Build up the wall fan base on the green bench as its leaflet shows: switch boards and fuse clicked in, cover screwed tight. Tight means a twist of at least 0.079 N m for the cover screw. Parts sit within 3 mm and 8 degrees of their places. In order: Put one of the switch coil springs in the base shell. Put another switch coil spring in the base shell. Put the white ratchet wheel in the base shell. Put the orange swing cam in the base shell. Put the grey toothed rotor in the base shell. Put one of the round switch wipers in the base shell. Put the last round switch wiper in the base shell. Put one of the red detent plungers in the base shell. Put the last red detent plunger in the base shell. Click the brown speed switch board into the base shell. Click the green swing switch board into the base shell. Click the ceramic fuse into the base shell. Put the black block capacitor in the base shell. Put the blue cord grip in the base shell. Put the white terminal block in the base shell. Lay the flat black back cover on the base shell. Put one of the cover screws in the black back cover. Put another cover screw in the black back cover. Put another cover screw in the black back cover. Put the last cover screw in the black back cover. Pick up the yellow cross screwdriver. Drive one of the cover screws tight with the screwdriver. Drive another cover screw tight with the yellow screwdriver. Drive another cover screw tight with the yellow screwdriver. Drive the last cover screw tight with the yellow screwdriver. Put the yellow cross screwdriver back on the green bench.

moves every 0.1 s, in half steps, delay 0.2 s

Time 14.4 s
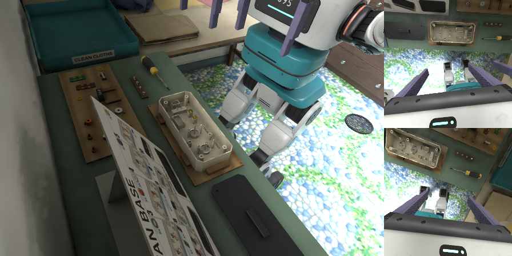C548 R514587442500600500436500577128e479554500 L548574389499600500435499576128e606533348

hold
B505500503
B517500509
B532500517
B545501524
B552502529
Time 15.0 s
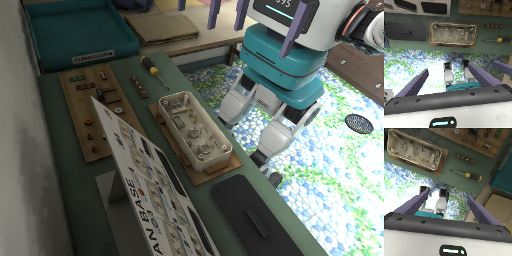C548 R511587438500600499435500576128e477554497 L546574386499600500434499575128e605533346

B554502530
R502500499 L502500499 B550501527
B540501522
B525500514
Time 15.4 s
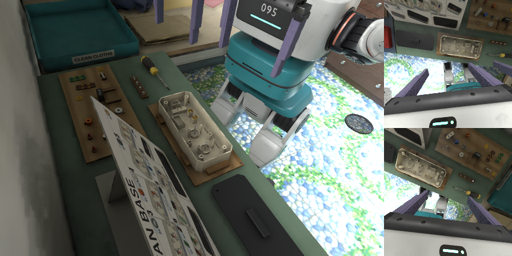C548 R496587414500600500428500570128e458554472 L536574365499600500428499569128e599533332

R502498503 B510500506
hold
L501498504
hold
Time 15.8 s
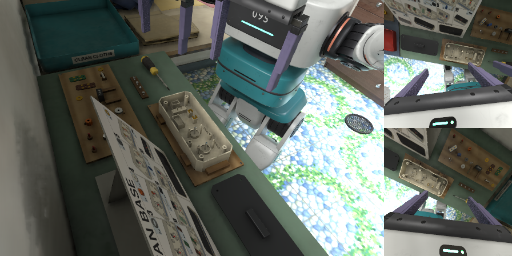C548 R491587403500600500426500567128e449554456 L533574356500600500425499566128e595533324

hold
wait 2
R499502498500500500490 L502502496500500500491
R497506495500502500480e500494507 L506506491500502500481e516494498
R494512492500504500500e500490510 L512510482500504500500e529490499
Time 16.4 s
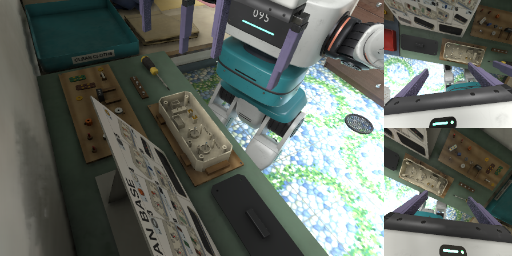C548 R491587404500600500426500567128e449554457 L533574357499600500425499566128e595533324

R489516488500506500470e501494509 L519512475500506500472e535492497
R487522485500508500500e501494509 L523516467500508500500e543496495
R486526480500508500490e501490509 L526518460500508500486e546502492
R482528478500508500500e501490509 L532520451500508500500e547514487
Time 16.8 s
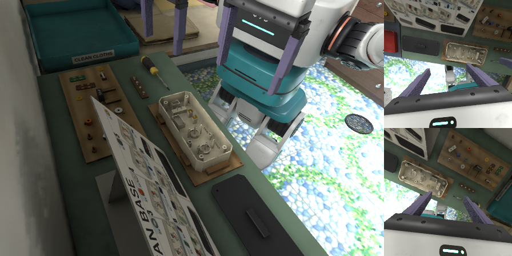C548 R490590402500600500428500569098e449552458 L535576353499600500427500569105e601532324

R478532476498510501491e500492507 L536524443500510500491e549526483
R476534476498512501500e500502503 L538528439500512500500
R476536476500512500490 L538528436500512500490
R476538473500512500500 L537528435499510498500
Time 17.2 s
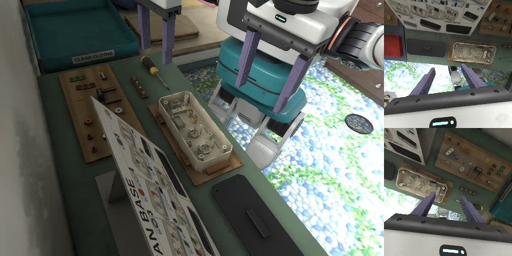C548 R486596397500600500433500574079e449551460 L542581343499600500432499574082e611535321

R477540470498512501490 L537530435499510498491
R477540470498510501500 L540532435500512500500
R476540473500510500490 L541530437500512500491
R476540473500512500500 L538530436499510498500e540524498
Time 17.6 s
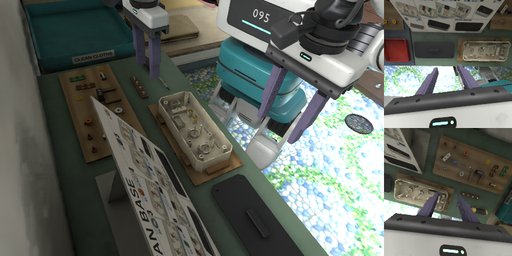C548 R480605391500600500440500580059e449554458 L551587328499600501439499579063e621543318

R475538471498512501496 L536528436497510500496
R478536472498510501500 L535528439497510500500
R481534477500508500500 L533528443500508500500
R481530479498506501500 L530526449500506500500
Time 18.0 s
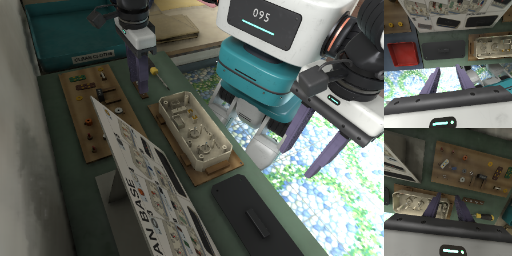C548 R474614384500600500448500585045e448559454 L560595313499600501447499585050e633551317

R482528481498504501500 L529522455497504500500
R486524483 L525518463497504500500
R490520485500502500500 L518514470
R492512489 L512508479
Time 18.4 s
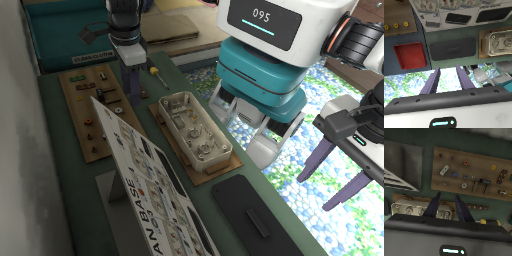C548 R471620380500600500452500587045e449561452 L566600303499600501450499587050e637554317

R495508493 L506504488
R498504497 L504502495
L502502499
hold
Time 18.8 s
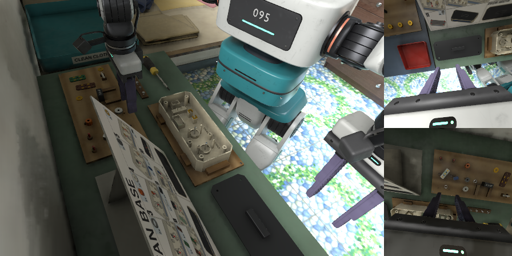C548 R469624377500600500452500588045e449563450 L569602298499600500451499587050e638556318

hold
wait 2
R497504500500496500496
R496512498500490500492
R497522495500484500500
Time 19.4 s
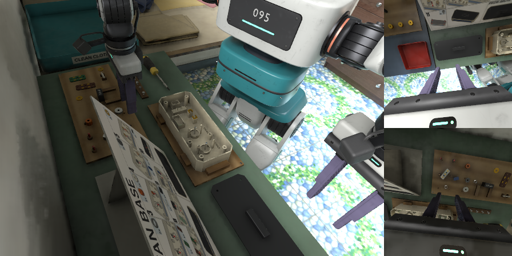C548 R469624377500600500452500588045e449563450 L570602298499600500451500587050e639556318

R497528492500478500487
R497534492500472500500
R497538492500470500496
R496538491498470501500
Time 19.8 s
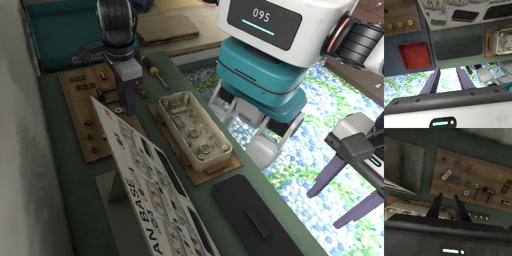C548 R468628376500600500442500582032e449565449 L570602298499600500451500587050e639556318

R495538489498472501500
R494536492500478500500
R495530493500482500500
R497522495500490500500
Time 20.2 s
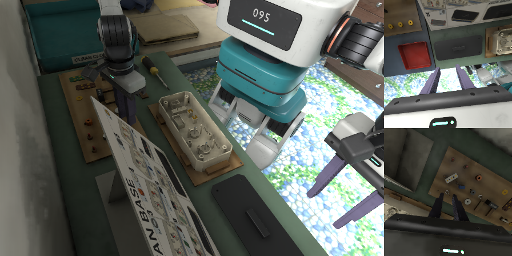C548 R467636375499600500425500566028e449569448 L570602298499600500451500587050e639556318

R497514495500496500500
R498508497
hold
hold
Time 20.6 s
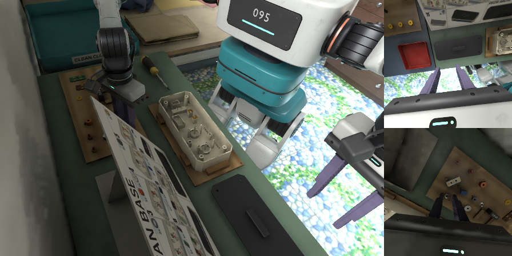C548 R466642373500600500420500560028e449572446 L570602298499600500451500587050e639556318

hold
hold
R501500502
hold
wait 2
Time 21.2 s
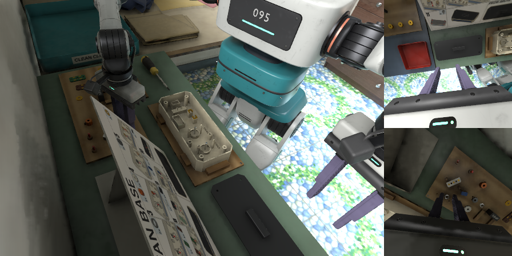C548 R466642374500600500420500560028e449572447 L570602298499600500451500587050e639556318

R503502500
R504506499
R504508499e499498498
R504510499e500496500
R504510499
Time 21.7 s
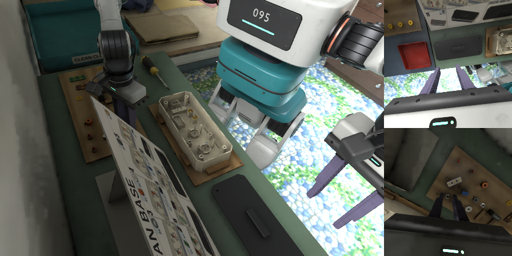C548 R467643374500600500420500560028e449572447 L570602298499600500451500587050e639556318

R502512499
R500512500
R498508501
R498506501
